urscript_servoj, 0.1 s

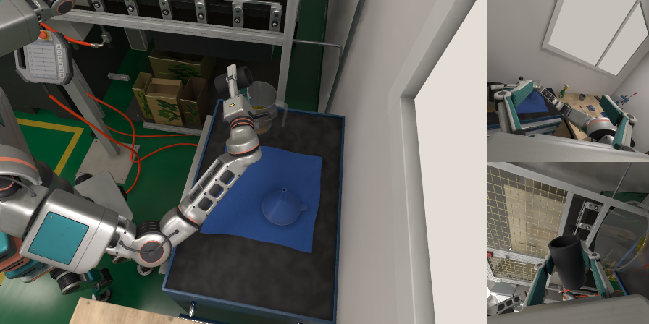R joints 47 39 -23 79 -81 62 -13, 729 -238 211, 50 86 -5, 38 -27 -89, 58. L joints 83 15 -26 127 -125 83 22, 353 -50 531, 20 -98 -7, -95 -21 25, 144. Torso joints 335. Camera 335 -862 949, 28 43 -86, 83 -56 -1
servoj([0.8139, 0.6763, -0.4095, 1.3856, -1.4145, 1.0855, -0.2245]) # right
rq_move(153) # right
servoj([1.4467, 0.2694, -0.4456, 2.2166, -2.1840, 1.4399, 0.3818]) # left
rq_move(0) # left
set_torso([0.335])

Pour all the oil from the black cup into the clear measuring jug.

servoj([0.8258, 0.6730, -0.4128, 1.3580, -1.3937, 1.0989, -0.1239]) # right
rq_move(170) # right
